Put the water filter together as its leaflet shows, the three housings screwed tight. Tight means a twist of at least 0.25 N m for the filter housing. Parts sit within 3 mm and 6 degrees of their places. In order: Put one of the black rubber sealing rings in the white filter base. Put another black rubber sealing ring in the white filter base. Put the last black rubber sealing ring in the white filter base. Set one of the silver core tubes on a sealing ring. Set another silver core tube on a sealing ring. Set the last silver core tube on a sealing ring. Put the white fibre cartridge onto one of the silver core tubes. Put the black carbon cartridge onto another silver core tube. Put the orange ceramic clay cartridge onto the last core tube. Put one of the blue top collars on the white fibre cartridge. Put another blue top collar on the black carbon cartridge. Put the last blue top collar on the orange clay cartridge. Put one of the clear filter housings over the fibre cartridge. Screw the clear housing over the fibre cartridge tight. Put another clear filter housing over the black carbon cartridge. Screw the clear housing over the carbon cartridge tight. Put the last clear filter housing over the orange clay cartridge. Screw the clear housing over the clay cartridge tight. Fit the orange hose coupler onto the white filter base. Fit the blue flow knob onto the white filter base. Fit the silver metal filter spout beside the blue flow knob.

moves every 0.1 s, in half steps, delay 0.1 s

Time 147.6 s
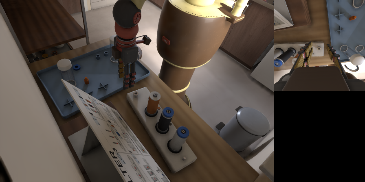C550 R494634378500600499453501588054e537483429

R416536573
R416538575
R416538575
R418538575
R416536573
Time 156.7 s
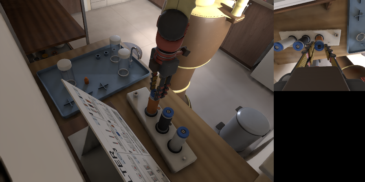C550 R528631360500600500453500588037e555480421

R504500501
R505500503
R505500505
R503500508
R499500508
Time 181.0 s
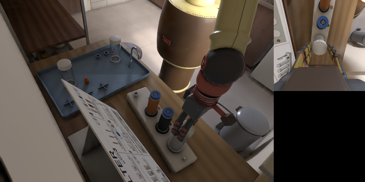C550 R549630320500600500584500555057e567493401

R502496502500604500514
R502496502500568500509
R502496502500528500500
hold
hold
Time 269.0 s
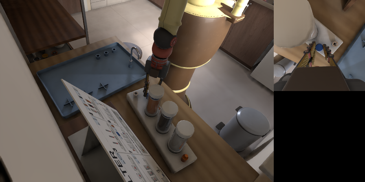C550 R526658378493599484407500537028e548491419

R504504501
R505506503
R505506505
R503506506
R501508504
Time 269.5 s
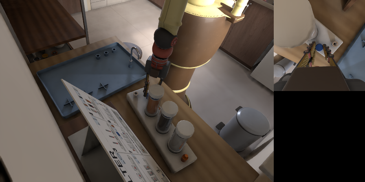C550 R526658377493598484407499537028e548491418

hold
hold
R501504504
R500500502
hold
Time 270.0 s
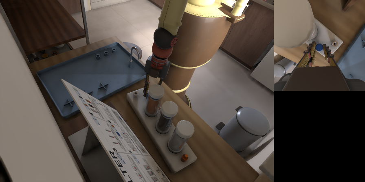C550 R526658377493599484407500537028e548491419

R502500502
hold
R505500503
R505500505
R503500508
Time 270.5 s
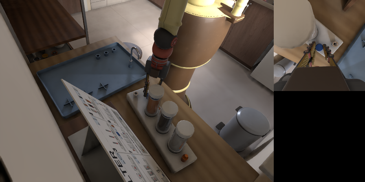C550 R526658377493598484407499537028e548491418

R501500508
R499500508
R497500507
R496500503
R496498501
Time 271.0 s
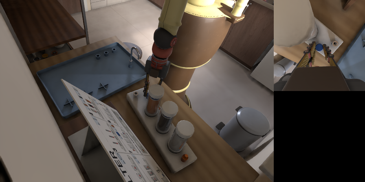C550 R526659378493599485407500537028e548491419

R498498498
R499498496
R501498496
R504498497
R504498499
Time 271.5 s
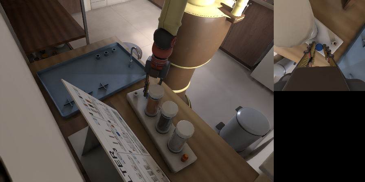C550 R526659378493599485407499537028e547491418

R505498503
R503498506
R501498506
R497498505
R494498503
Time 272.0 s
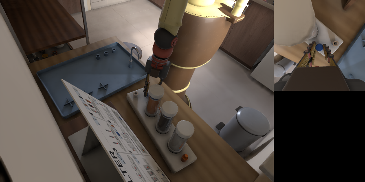C550 R527659378493599484407499537028e548491419

R494498501
R496496499
R497496496
R499496496
R501498496
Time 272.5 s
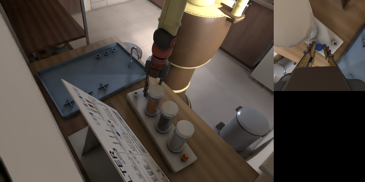C550 R526659378494599485407500537028e548491419

R502498498
R500500500
hold
hold
hold
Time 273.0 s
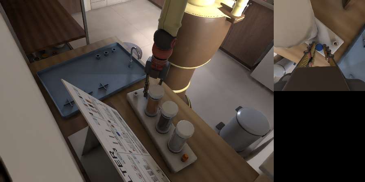C550 R527659378493599485407499537028e548492418

R498502502
R498508502
R500510502
R500510502
hold
hold
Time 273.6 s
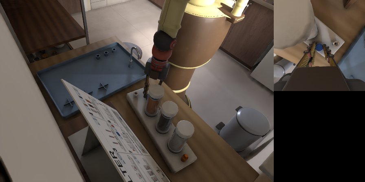C550 R527661378493599484407499537028e548494419

R500500502
R501494504
hold
hold
R501494504500500500515
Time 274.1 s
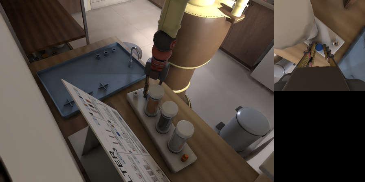C550 R527661378493599485407500537028e548494419

R501494504500500500512
hold
hold
hold
hold
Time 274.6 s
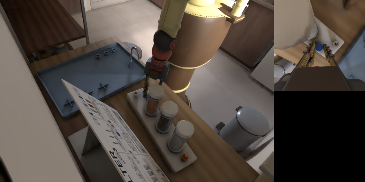C550 R526661378493599484407499537033e548493419

R499496504
R499482504
R497466509
R495446519500502500500
R491434534500508498500
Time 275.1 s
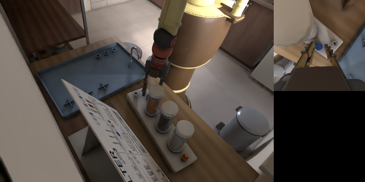C550 R526658378493599484407499537040e548490420

R486430543500520498500
R483436551502530500500
R482446553504538499488
R481454549504548497500
R481458551504556497500
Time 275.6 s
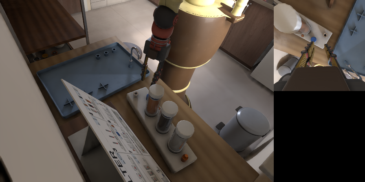C550 R523642388491599486416500554040e548475427

R482458557506564497500
R479460564505574495500
R476464568503582495500
R476470568503584495500
R476474568503584495500
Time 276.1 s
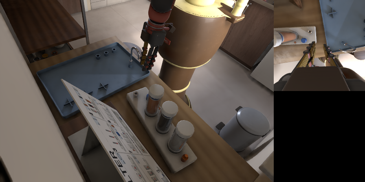C550 R518633403490599495460501592028e550468440

R476480568503584493500
R476484570501584494500
R478488570499584494500
R478492570499584494500
R478494568499580496500
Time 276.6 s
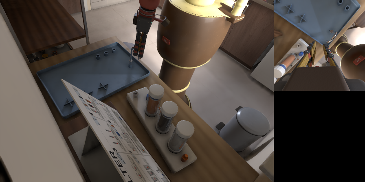C550 R511628420494600502532500595028e548465451

R477498566499570496500
R478500568500556498500
R481502560500538498500
R484502545500520500500
R492500527
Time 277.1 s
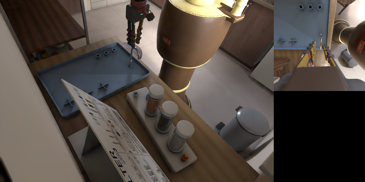C550 R506629436499600502578500563028e543464460

hold
R501496504
hold
hold
R504502501500502500500
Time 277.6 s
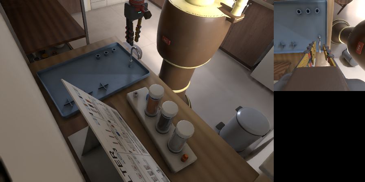C550 R504629439499600502579500561028e542464461

R506510501
R506528501500502500500
R502544502
R501556504
R499556504498500502500
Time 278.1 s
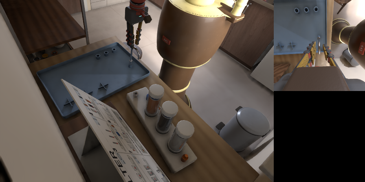C550 R505634439499600503580499560028e539468459

R501554504
R503548504
R501536504
R501524504
R501510504
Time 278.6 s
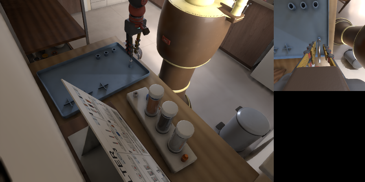C550 R505648439499600502580500560028e531478454

hold
hold
R500498502500500500472
hold
hold
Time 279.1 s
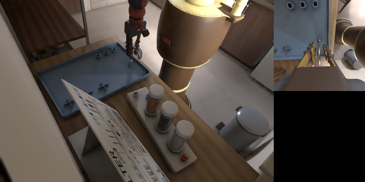C550 R505650439498600502580500560028e530480453

hold
R502496502
hold
hold
hold
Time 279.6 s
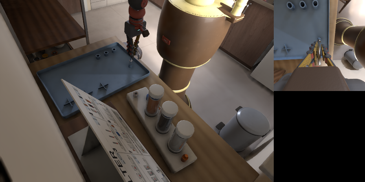C550 R505650439498600502580500560010e530480453

hold
hold
hold
hold
R501482504
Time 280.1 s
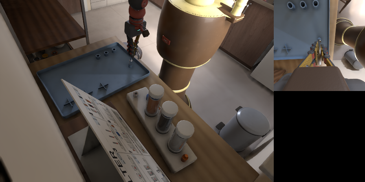C550 R505650439498600502580501560008e530480453

R502466502
R501446494
R503436481500496500500
R506432457500484498500
R508436434500468498500
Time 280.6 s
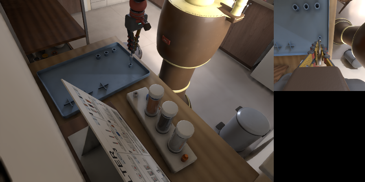C550 R505639437498600502579501561008e536473456

R508446418500446498500
R509456412498430498500
R511470409497420496500
R510478407497416496500
R510488405498414498500
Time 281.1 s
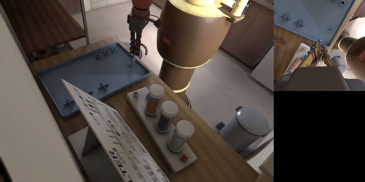C550 R508628415498600501537499593008e545467450

R510498407498414498500
R511506409498418498500
R510510416497424496500
R511516422498438498500
R509518428498454498500
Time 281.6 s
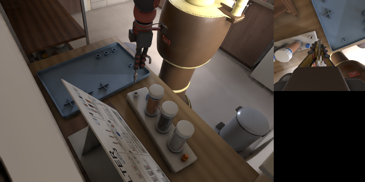C550 R511629392500600501468499595008e546471438

R508516446498474500500
R505510465498488500500
R502504486
hold
hold
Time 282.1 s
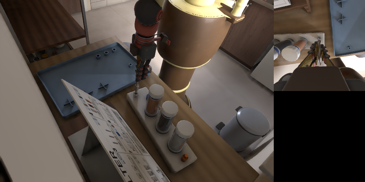C550 R512633382500600500453500588008e546476430

hold
hold
hold
hold
R500496502
hold
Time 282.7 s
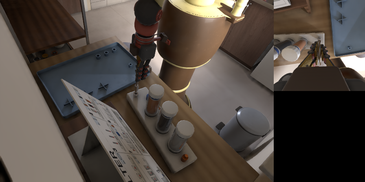C550 R512633382500600500453500588008e546476430

hold
R501500504
R501504504
R501508504
R501510504
R501508504
R501506504
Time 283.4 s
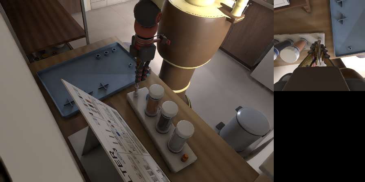C550 R512635382500600500453500588008e545478429

R501504504
R501506504
hold
hold
hold
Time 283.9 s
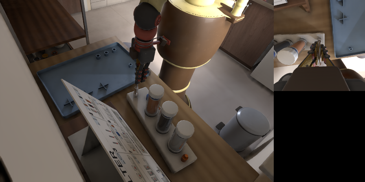C550 R512637382500600500453500588008e544479428

hold
hold
R500502502
R500508502
R500514502
R500512502
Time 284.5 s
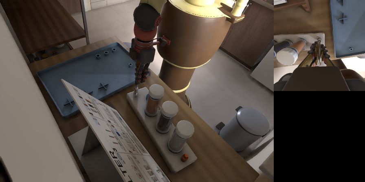C550 R512638382500600500453500588008e544480428

R500512502
R500510502
R500508502
hold
hold
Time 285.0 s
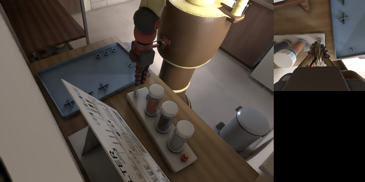C550 R512641382500600500453500588008e543482427

R500500502
R500494502
hold
hold
R500494502498500500515
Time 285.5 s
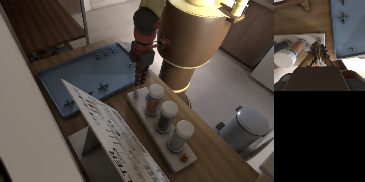C550 R512641382500600500453500588008e543481427

hold
hold
hold
hold
hold
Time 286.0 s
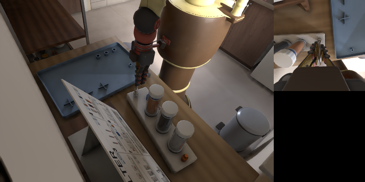C550 R512641382500600500453500588010e543481427

hold
hold
R501494504
R501484504
R500468502
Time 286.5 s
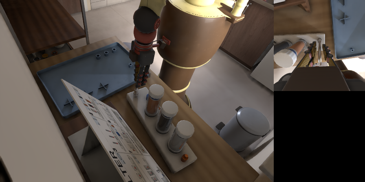C550 R512640382500600500453500588024e543481427

R500446502
R503426504
R511406506
R521394507502500500540
R542402510502500500540
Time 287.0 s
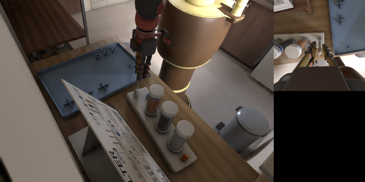C550 R512626382500600499453500588024e548472434

R561420513502500498540
R586450518502500498540
R598468518500500498540
R598484520500500498540
R584488518500500498540
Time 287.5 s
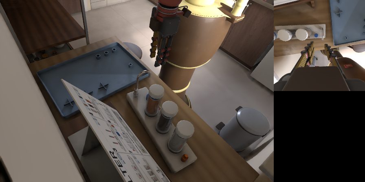C550 R529609385499600500453500588045e562459445

R561494513502500498540
R538496509502500498540
R517498506500500498540
R505498505500500498540
R501498504500500500540
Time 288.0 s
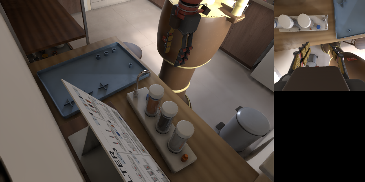C550 R543608387500600500453500588076e569457448

R501496504500500500540
R502496502500500500539
hold
hold
R501498504
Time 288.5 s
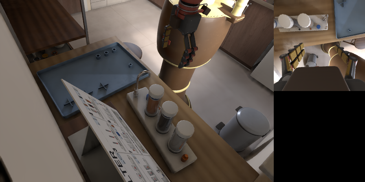C550 R543608387500600500453500588119e569457448

hold
hold
hold
hold
hold
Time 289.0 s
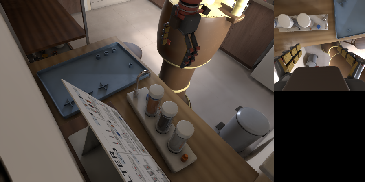C550 R543608387500600500453500588132e569457448

hold
hold
hold
hold
hold
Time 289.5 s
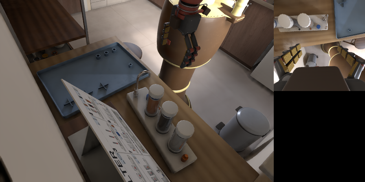C550 R543608387500600500453500588132e569457448

done
